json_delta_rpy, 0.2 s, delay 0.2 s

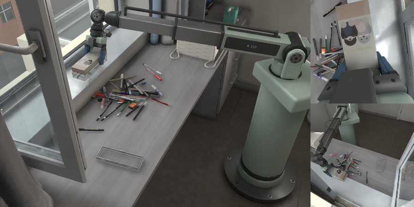R 962 -339 170, 28 29 -92, 72 -70 0, 77. Camera 1115 1065 1059, -25 -72 -65, -95 33 0

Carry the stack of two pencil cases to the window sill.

{"arm": {"position": {"x": 5.4, "y": -7.2, "z": -15.2}, "grip": 0.70}}
